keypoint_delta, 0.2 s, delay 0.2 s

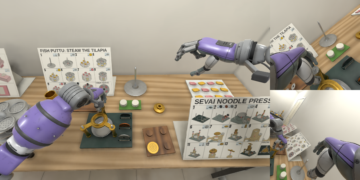R 183 259 351, -38 87 32, -66 -50 56, 60, tips 15 10 124, 24 85 125, 7 85 125, -10 40 66. L -167 498 347, 1 100 -1, -11 -1 -99, 37, tips 15 -20 125, 24 -72 126, 7 -73 125, -10 -40 66. Base. Head 0 48. Camera 621, 0 74 67, 100 0 0

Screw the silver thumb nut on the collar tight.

R500500500497498503503502498i500500500r500500500 L500499499544499523455499482t500497500i499503500m500501501r500500500 B500500500 E500500
